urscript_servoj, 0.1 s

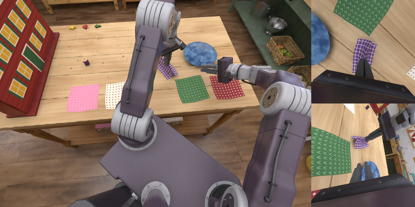R joints -17 62 69 74 53 -16, 542 170 94, 8 83 -56, 27 52 81, 12. L joints 22 46 83 0 50 50, 476 359 55, 1 1 -100, -95 31 -1, 2. Torso joints 607. Camera -9 41 698, 34 28 -90, 64 -77 0
servoj([-0.2975, 1.0814, 1.1989, 1.2992, 0.9195, -0.2809]) # right
rq_move(227) # right
servoj([0.3886, 0.7977, 1.4534, -0.0065, 0.8756, 0.8705]) # left
rq_move(250) # left
set_torso([0.607])

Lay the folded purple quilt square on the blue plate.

servoj([0.4049, 0.7445, 1.4850, -0.0064, 0.9028, 0.8543]) # left
rq_move(255) # left
